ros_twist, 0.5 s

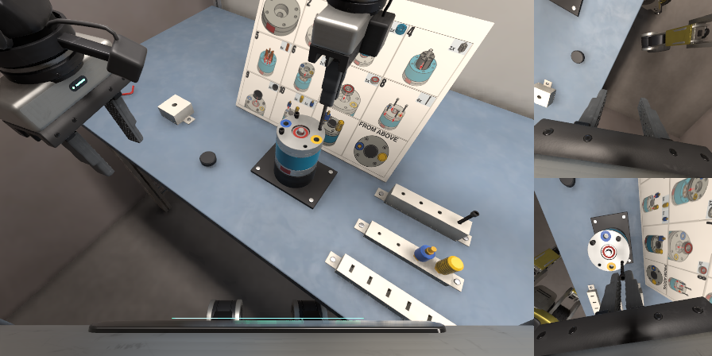R 412 -96 206, 0 0 -100, 86 -52 0, 9. L 313 199 195, 0 0 -100, -93 36 0, 50. Base. Head 0 57. Camera 110 0 441, 54 0 -84, 0 -100 0

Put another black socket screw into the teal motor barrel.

right_twist: {linear: {x: 0.000, y: 0.000, z: -0.017}, angular: {x: 0.00, y: 0.00, z: 0.00}}
right_gripper: {position: 0.000}
left_twist: {linear: {x: 0.000, y: 0.000, z: 0.000}, angular: {x: 0.00, y: 0.00, z: 0.00}}
left_gripper: {position: 0.050}
cmd_vel: {linear: {x: 0.000, y: 0.000}, angular: {z: 0.000}}
head: {pan: 0.00, tilt: 0.00}
